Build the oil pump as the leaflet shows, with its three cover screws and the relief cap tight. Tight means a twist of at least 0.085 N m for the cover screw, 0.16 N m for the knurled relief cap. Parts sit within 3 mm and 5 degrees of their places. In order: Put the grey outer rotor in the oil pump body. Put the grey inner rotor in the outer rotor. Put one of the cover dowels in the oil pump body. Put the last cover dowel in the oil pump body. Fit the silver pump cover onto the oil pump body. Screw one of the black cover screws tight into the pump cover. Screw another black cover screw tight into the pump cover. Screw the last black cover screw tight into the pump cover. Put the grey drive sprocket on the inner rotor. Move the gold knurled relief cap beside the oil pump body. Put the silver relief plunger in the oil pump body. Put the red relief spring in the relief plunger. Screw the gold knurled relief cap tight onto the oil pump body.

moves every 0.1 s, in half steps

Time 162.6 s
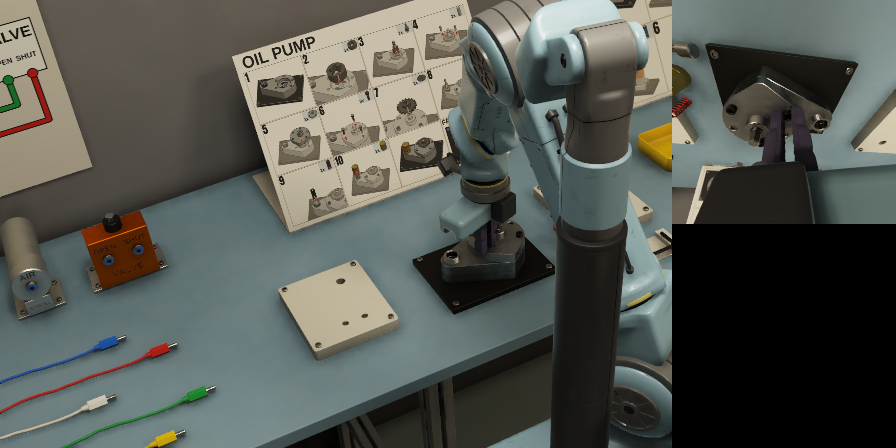C538 R532727523500600499428500431008e537617468

hold
R502500502502498500510
R502500502502498498508
hold
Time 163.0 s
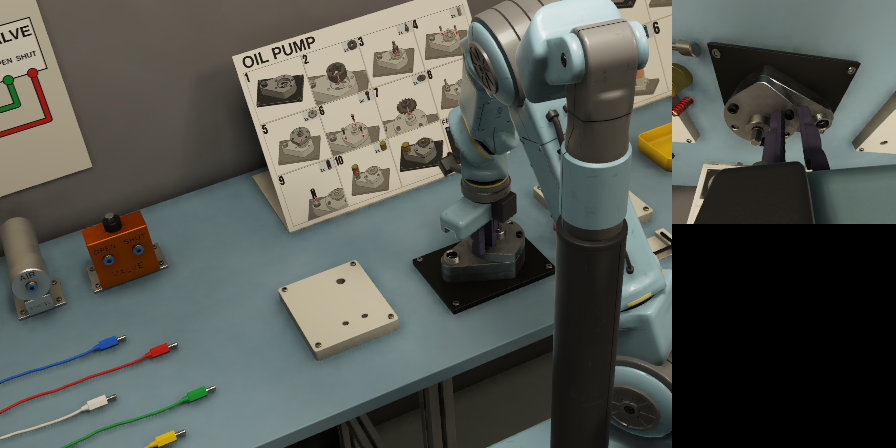C538 R532727524501600500428501431016e537617468

R500500500500500500500
R500500502500482502500
R499500506500436502500
R497500505500398500500
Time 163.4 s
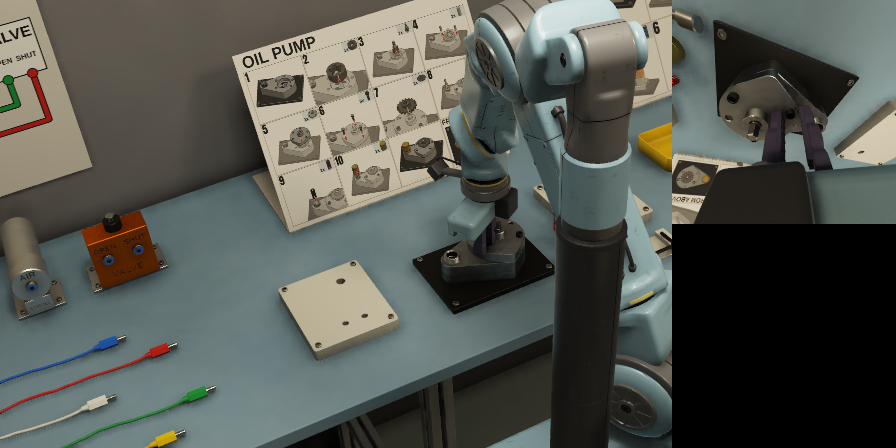C538 R532727524500600500453500411016e539616469

R495500505500384500500
R493500503500382500500
R492500498500382500500
R493500496500384500500
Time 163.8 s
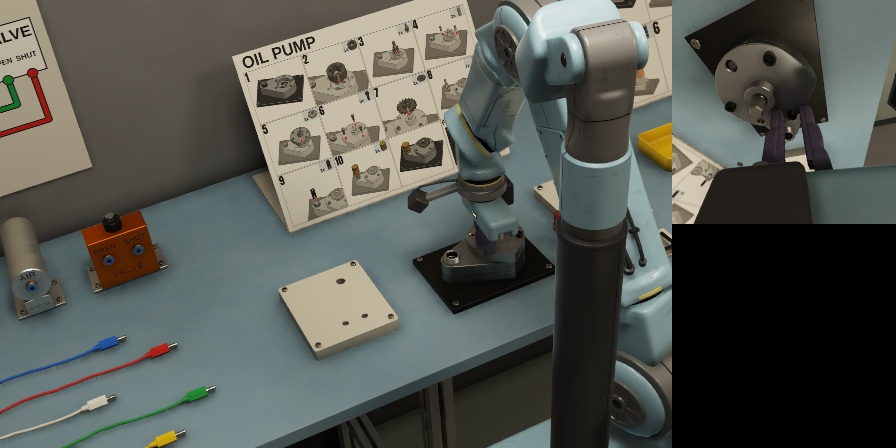C538 R530727524500600501541501409016e544616471

R495500497500388500500
R495500495500390500500
R495500493500390500500
R498500491500390500500
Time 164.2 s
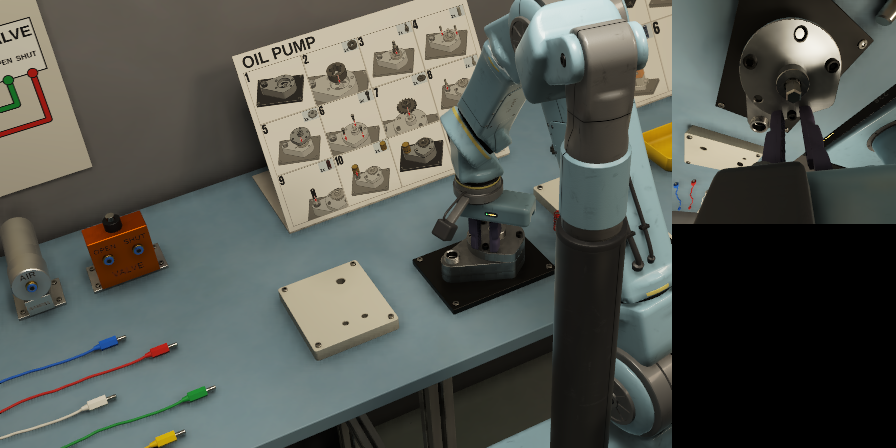C538 R529727523500600501595500470016e548615473

R500500492500390500500
R500500492500388500500
R502500492500390500500
R504500493500392500500
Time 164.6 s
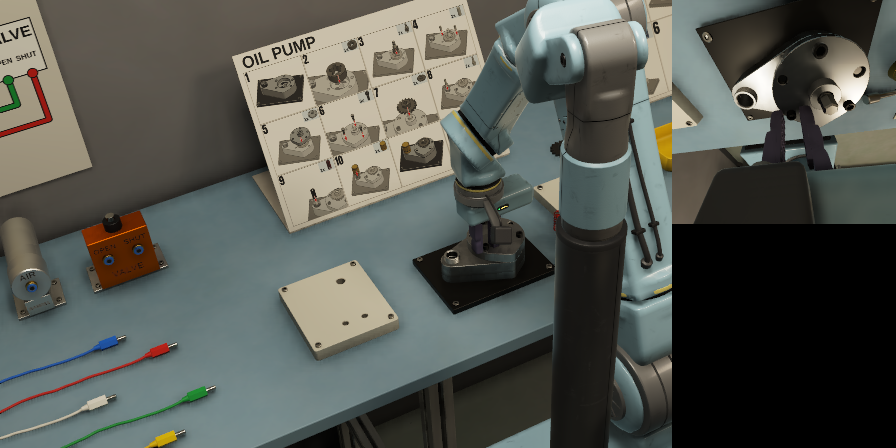C538 R529727522500600501590500543016e552615473

R505500495500396500500
R505500495500396500500
R507500497500396500500
R507500497500396500500
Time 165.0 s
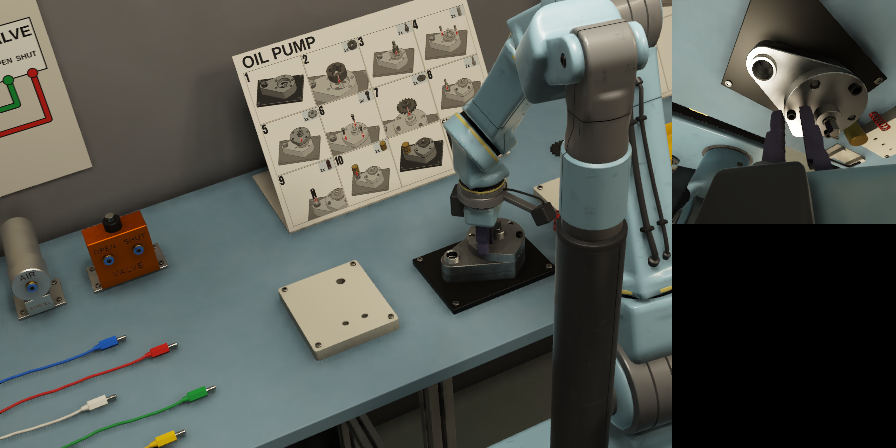C538 R531727521500600501522499598016e556614474

R508500500500394500500
R508500502500394500500
R508500502500394500500
R505500503500396500500
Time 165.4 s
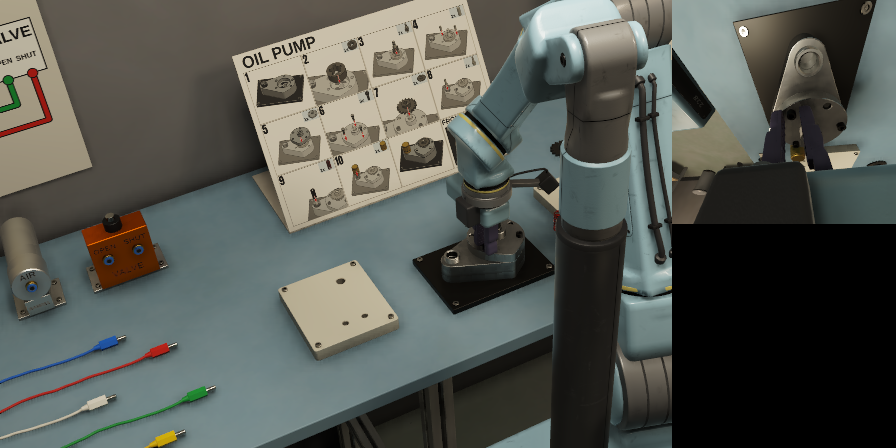C538 R532727521501600501444500583016e560614476

R505500505500402500484
R501500506500440502500
R497500504500486502500
R496500499500542500500
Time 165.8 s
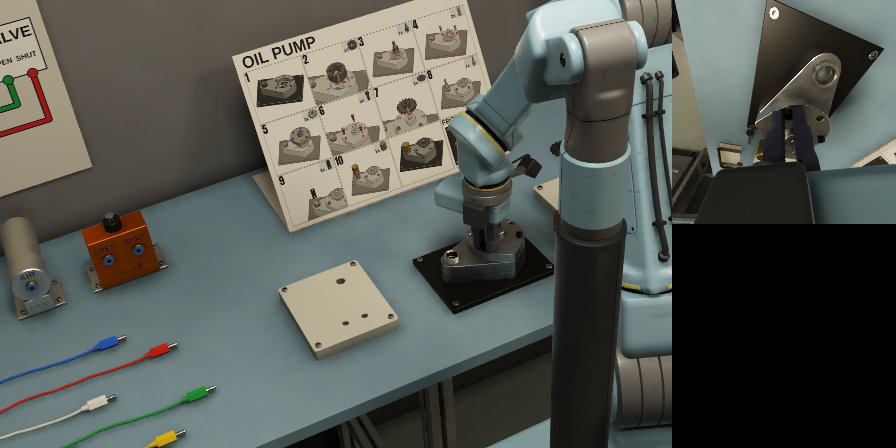C538 R532727522500600501421499562009e563615477

R496500497500588500500
R496500497500604500500
R496500497500608500500
R496500499500608500500
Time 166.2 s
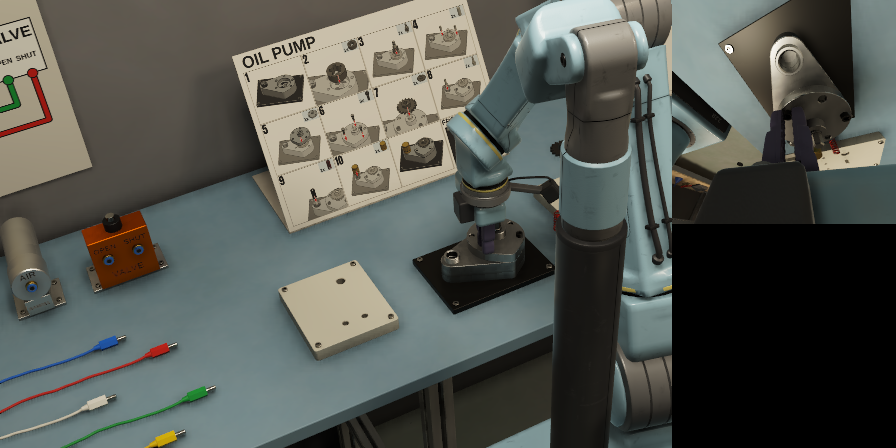C538 R531727522500600501487499599008e559615475

R496500499500608500500
R496500501500608500500
R496500501498606500500
R495500503498604500500
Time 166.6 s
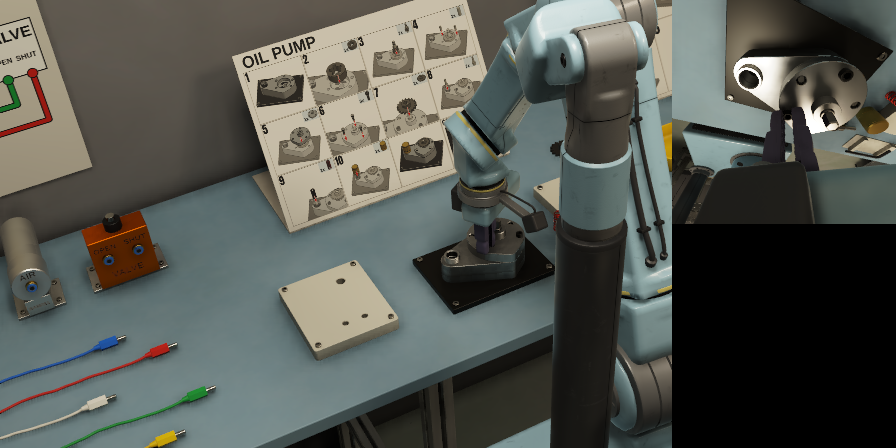C538 R530727522500600501564499577008e555615474

R495500503500608500500
R497500504500606500500
R499500506500606500500
R499500506500608500500
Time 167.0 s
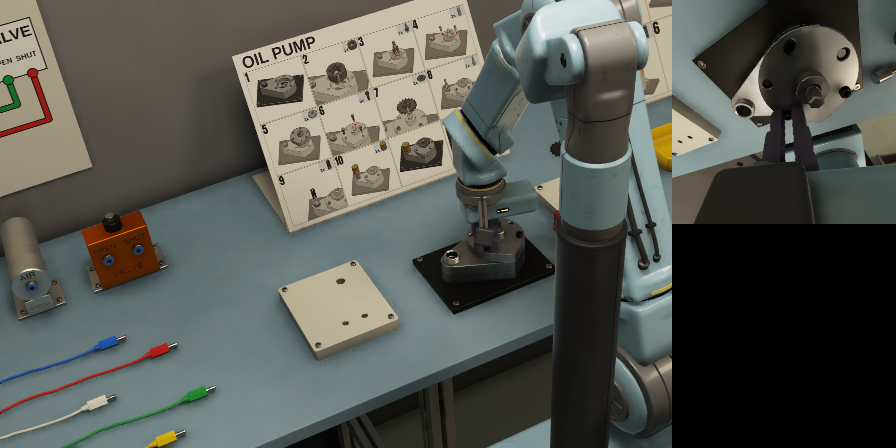C538 R530727522500600501600500505008e551615473

R499500506500612500500
R501500506500610500500
R503500507500608500500
R503500505500610500500
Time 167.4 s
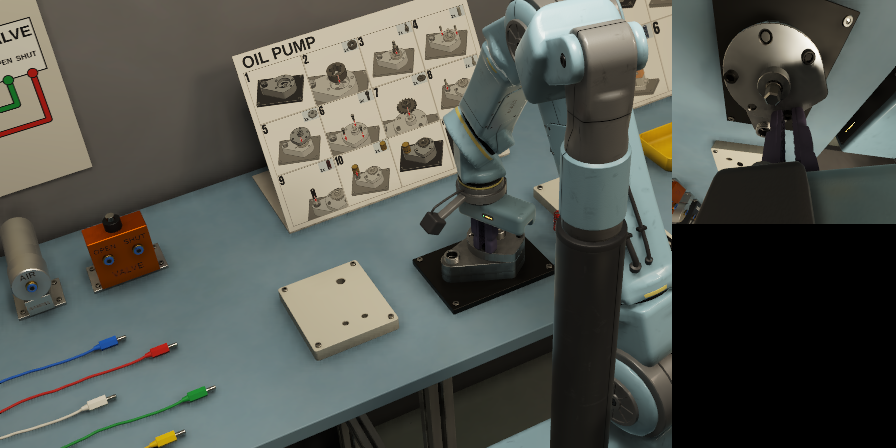C538 R530727523500600501570500429008e547615472

R503500505500610500500
R505500505500612500500
R505500503500612500500
R505500503500614500500
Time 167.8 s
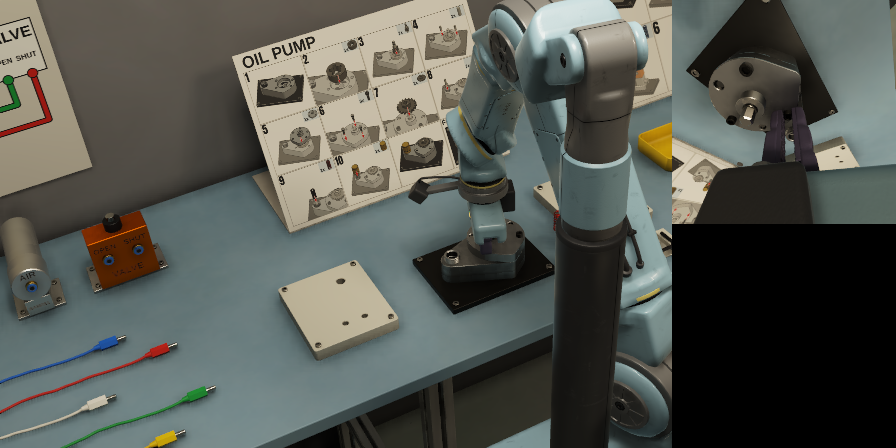C538 R531727524500600500492500400008e543616470

R506500501500616498500
R506500501500616498500
R504500501500584500500
R502500500500538500500
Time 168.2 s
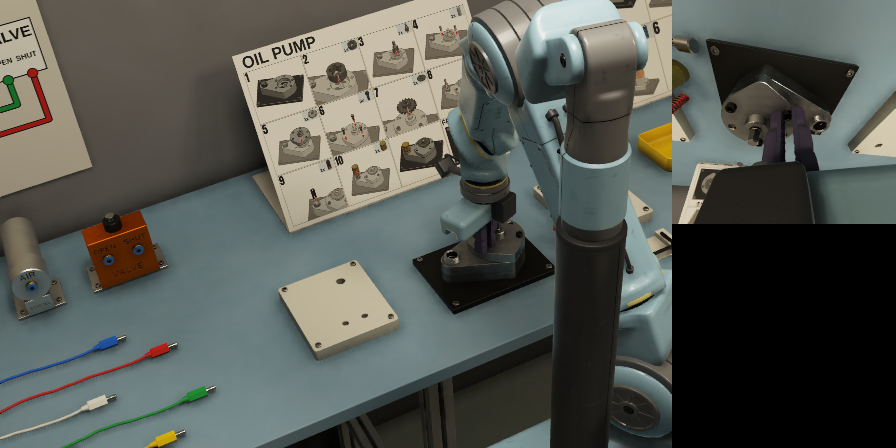C538 R532727523500600500429500430008e537617468

hold
hold
R502500502500498500510
R502500502500498500507
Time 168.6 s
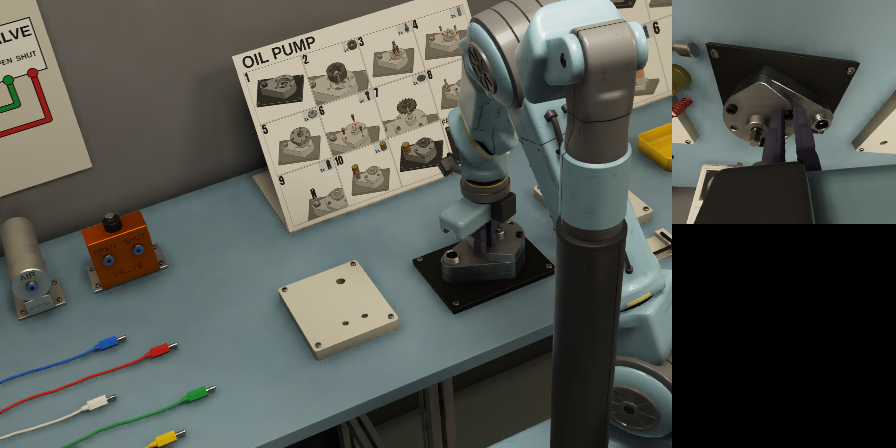C538 R532727524500600500428500431014e537617468

hold
hold
R500500500500488500500
R499500504500446500500
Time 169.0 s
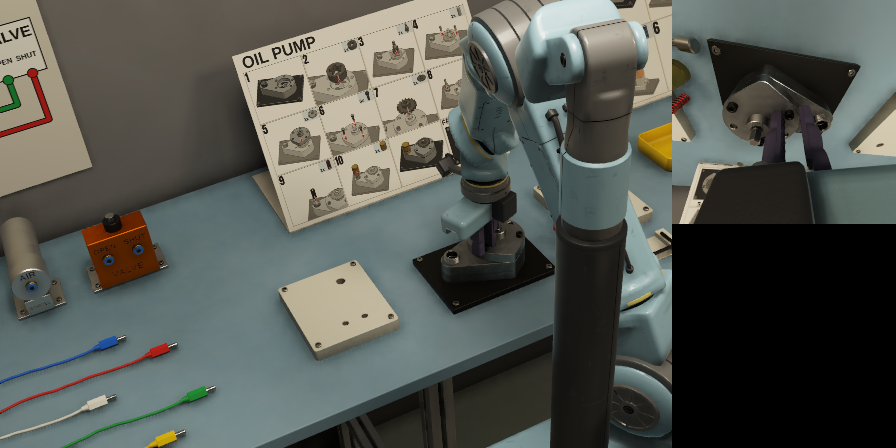C538 R532727524500600500435500424016e537617468

R498500508500404500500
R495500505500386502500
R494500501500384502500
R492500498500384500500
